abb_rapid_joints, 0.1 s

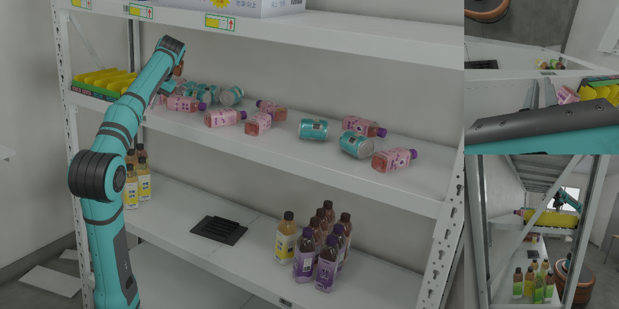R joints -9 -13 85 24 99 4, 487 155 553, 9 42 -91, -21 90 39, 12. Base. Camera -837 -682 1043, 85 33 -40, 38 -92 5
MoveAbsJ [-8.9,-13.5,84.7,23.6,98.6,3.7], vmax, fine, tool0;
g_MoveTo 11.8;
Set_base [0.0,0.0,0.0];

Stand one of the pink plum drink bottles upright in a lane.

Set_base [20.5,-32.4,0.1];
